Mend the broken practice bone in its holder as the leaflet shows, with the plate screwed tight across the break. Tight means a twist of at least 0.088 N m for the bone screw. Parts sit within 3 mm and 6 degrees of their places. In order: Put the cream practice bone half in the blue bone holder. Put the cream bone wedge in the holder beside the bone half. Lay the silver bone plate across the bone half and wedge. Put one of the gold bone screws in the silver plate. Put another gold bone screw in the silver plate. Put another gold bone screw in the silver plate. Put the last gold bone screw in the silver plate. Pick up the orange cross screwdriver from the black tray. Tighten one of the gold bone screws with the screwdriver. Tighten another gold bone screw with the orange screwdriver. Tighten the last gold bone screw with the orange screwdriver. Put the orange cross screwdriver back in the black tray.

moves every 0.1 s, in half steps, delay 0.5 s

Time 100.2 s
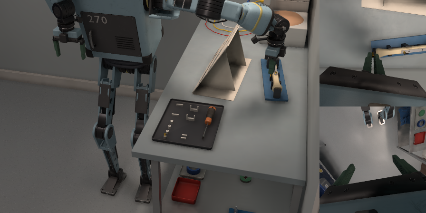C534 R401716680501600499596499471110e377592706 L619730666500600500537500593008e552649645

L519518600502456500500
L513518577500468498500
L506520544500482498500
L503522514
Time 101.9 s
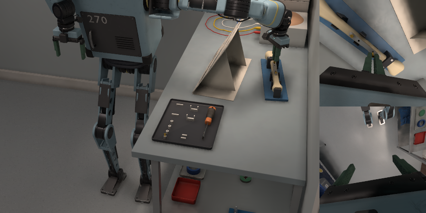C534 R401716680501600499596499471110e377592706 L633742711500600500465500594008e575657667

L500508500
L500506500
L500506500
hold
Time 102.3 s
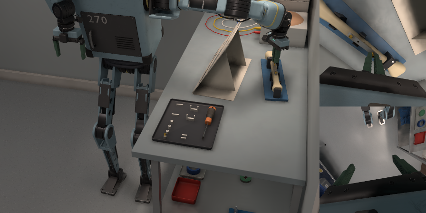C534 R401716680501600499596499471110e377592706 L633744711500600500466500594008e576658668

hold
L500496500
L500486500
L500480500
L500480500
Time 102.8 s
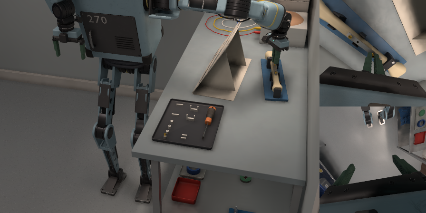C534 R401716680501600499596499471110e377592706 L633745711500600500466500594008e576658668

L500486500
hold
hold
hold
L500504500
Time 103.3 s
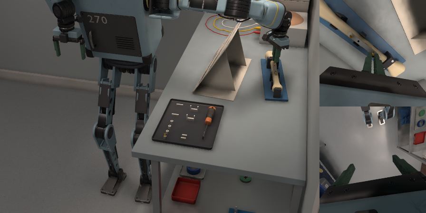C534 R401716680501600499596499471110e377592706 L633742711500600500465500594008e575657667

L500510500
L500512500
L500512500
L500510500
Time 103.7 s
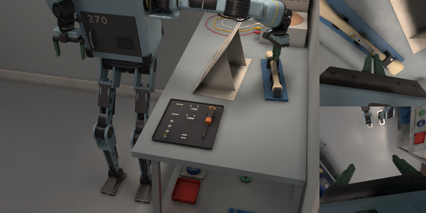C534 R401716680501600499596499471110e377592706 L633741711500600500466500594008e575657667

L500508502
L500508502
L500508500
L500506500
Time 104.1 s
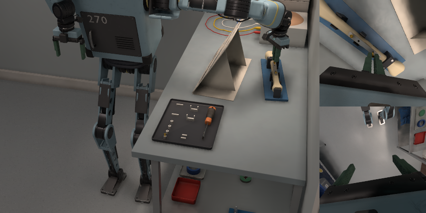C534 R401716680501600499596499471110e377592706 L633743711500600500466500594008e576658668

L500506500
hold
L500502500
hold
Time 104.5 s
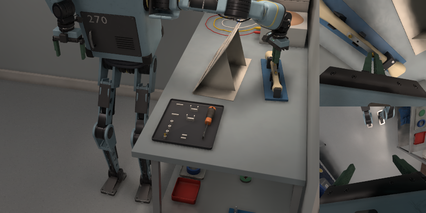C534 R401716680501600499596499471110e377592706 L633745711500600500465500594008e576658668

hold
L500504500
L500508500
L500508500
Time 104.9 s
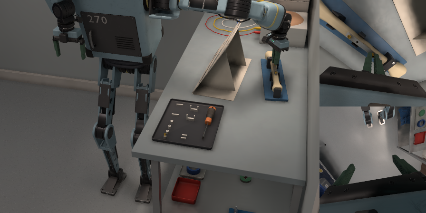C534 R401716680501600499596499471110e377592706 L633746711500600500465500594008e576658669

L500506498500508500500
L500502498500548502500
L500500498500590502500
L500500498500608500500
L500500498500612500500
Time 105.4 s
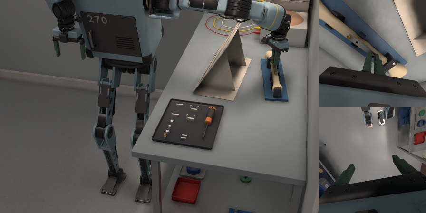C534 R401716680501600499596499471110e377592706 L633747711500600500465500594008e577658669

L500500498500612502500
L500500498500614502500
L500500500498614500500
L500500500498612500500
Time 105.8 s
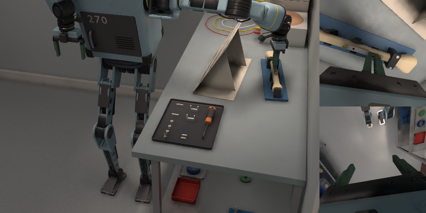C534 R401716681501600499596499471110e377592706 L633747711500600500522500598008e577658669

L500500500500612502500
L500500500502614502500
L500500500500612500500
L502500500500614500500
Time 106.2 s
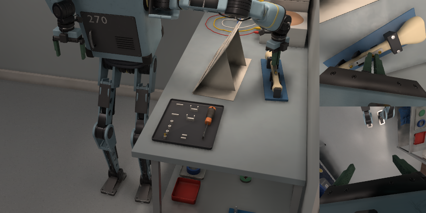C534 R401716680501600499596499471110e377592706 L633747711500600500589500546008e577657670

L502500500500614500500
L502500500500614500500
L502500500500614500500
L502500500500612500500
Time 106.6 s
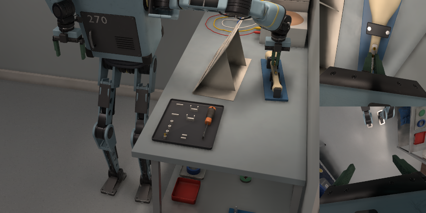C534 R401716680501600499596499471110e377592706 L632747711500600500593500462008e577656671

L502500500500612500500
L502500500500612500500
L502500500500612500500
L502500500500614500500
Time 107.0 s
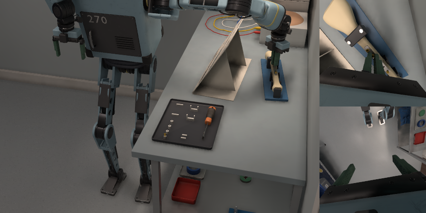C534 R401716681501600499596499471110e377592706 L632748711500600500531500405008e577655671

L502500500500614500500
L502500500500614500500
L502500500500612500500
L502500500500612500500
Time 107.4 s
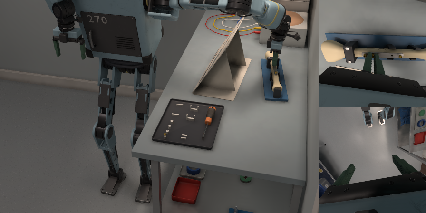C534 R401716681501600499596499471110e377592706 L632748711500600500448500415008e578654672

L502500498500614500500
L502500498500604500500
L502500498500564500500
L502500500500524500500
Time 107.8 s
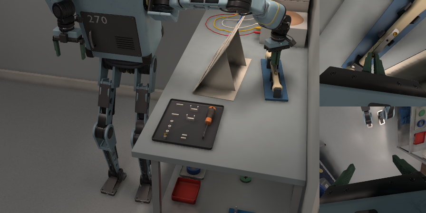C534 R401716681501600499596499471110e377592706 L632748711500600500401500485008e578652673

hold
hold
L502500498500498500510
L502500498500498500505
